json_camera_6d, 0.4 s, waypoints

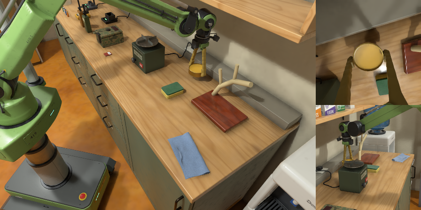R 203 -186 1074, 0 71 70, 48 61 -63, 91. Camera 685, 0 -71 -70
{"arm": {"position": [0.203, -0.186, 1.074], "rotation": [0.879, -0.334, 0.340, 0.477, 0.614, -0.629], "gripper": 0.091}}

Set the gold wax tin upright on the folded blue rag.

{"arm": {"position": [0.138, -0.095, 0.979], "rotation": [0.879, -0.336, 0.339, 0.477, 0.615, -0.628], "gripper": 0.077}}
